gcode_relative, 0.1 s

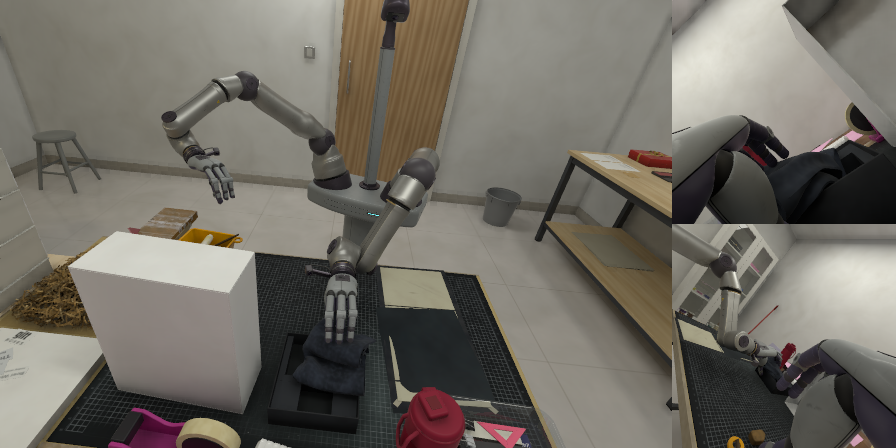R 550 -284 180, 21 50 -84, 33 77 55, 60, tips 16 13 137, 26 89 138, 5 90 138, -15 90 133. L 796 196 71, 70 29 -65, -60 -25 -76, 86, tips 16 0 137, 27 -102 138, 6 -102 138, -16 -103 134. Camera 1281 368 654, -81 -31 -50, -40 91 7

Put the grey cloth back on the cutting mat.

T2 G91 G1 X0.1 Y0.6 Z0.6 A0.0 B0.0 C0.0 S85.8
